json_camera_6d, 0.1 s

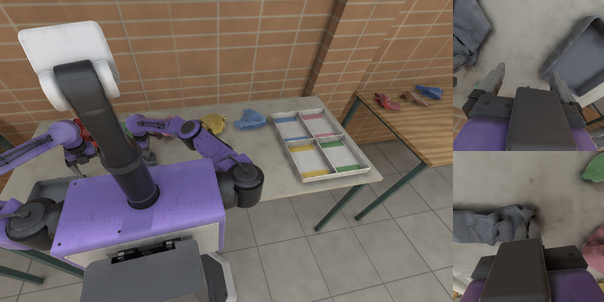R -410 19 1083, -5 68 73, -20 -72 66, 8. L -562 70 877, -3 65 76, -85 38 -36, 94. Base. Camera 1667, 3 -65 -76
{"right": {"position": [-0.410, 0.019, 1.083], "rotation": [-0.979, 0.113, -0.172, -0.200, -0.721, 0.663], "gripper": 0.008}, "left": {"position": [-0.562, 0.070, 0.877], "rotation": [0.527, 0.657, -0.539, -0.849, 0.383, -0.363], "gripper": 0.094}, "base": [0.000, 0.000, 0.000]}

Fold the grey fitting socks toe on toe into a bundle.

{"right": {"position": [-0.407, 0.010, 1.062], "rotation": [-0.982, 0.106, -0.154, -0.182, -0.733, 0.655], "gripper": 0.007}, "left": {"position": [-0.562, 0.070, 0.877], "rotation": [0.527, 0.657, -0.539, -0.849, 0.383, -0.363], "gripper": 0.094}, "base": [0.000, 0.000, 0.000]}
